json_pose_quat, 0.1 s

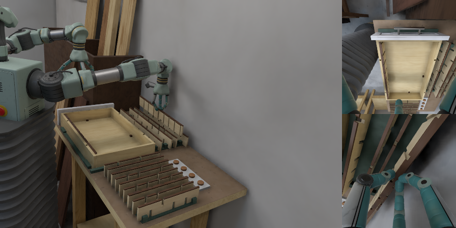R 533 -575 130, 0 0 -100, 69 -73 0, 5, tips 0 -16 146, 3 5 145, -7 5 143. L 461 -130 266, 0 0 -100, 96 -29 0, 142, tips 0 109 127, 95 -55 129, -95 -55 129. Base. Camera -1007 -820 715, 92 11 -37, 15 -98 11
{"right": {"position": [0.533, -0.575, 0.130], "rotation": [0.000, 0.929, 0.369, 0.000], "gripper": 0.005, "thumb": [0.000, -0.016, 0.146], "index": [0.003, 0.005, 0.145], "middle": [-0.007, 0.005, 0.143]}, "left": {"position": [0.461, -0.130, 0.266], "rotation": [0.001, 0.803, 0.596, 0.001], "gripper": 0.142, "thumb": [0.000, 0.109, 0.127], "index": [0.095, -0.055, 0.129], "middle": [-0.095, -0.055, 0.129]}, "base": [0.000, 0.000, 0.000]}

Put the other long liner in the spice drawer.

{"right": {"position": [0.523, -0.564, 0.157], "gripper": 0.021, "thumb": [0.000, 0.009, 0.131], "index": [-0.023, -0.014, 0.120], "middle": [0.017, -0.009, 0.123]}, "left": {"index": [0.096, -0.055, 0.128], "middle": [-0.096, -0.055, 0.128]}, "base": [0.000, 0.000, 0.001]}
